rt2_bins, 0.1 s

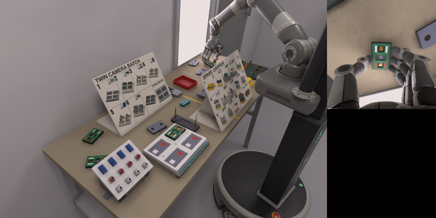R 705 -196 34, 0 0 -100, 22 98 0, 46, tips 0 -36 176, 30 34 178, 0 34 178, -30 34 178. Base. Camera -289 1115 739, 62 -52 -59, -64 -77 0

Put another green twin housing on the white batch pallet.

0 128 128 128 128 128 128 213 128 127 128 128 130 128 128 130 128 128 130 128 128 128 128
